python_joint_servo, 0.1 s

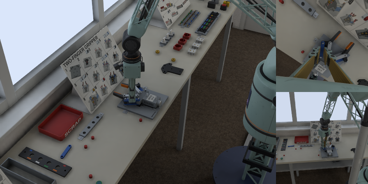R joints -25 47 113 0 20 -4, 672 306 869, 0 0 -100, 50 -87 0, 15. Torso joints 192. Base. Camera -1 1554 2105, 35 -68 -65, -89 -46 0
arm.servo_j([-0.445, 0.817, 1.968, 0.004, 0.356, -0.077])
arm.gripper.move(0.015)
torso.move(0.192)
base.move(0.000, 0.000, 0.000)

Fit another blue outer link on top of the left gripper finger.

arm.gripper.move(0.025)
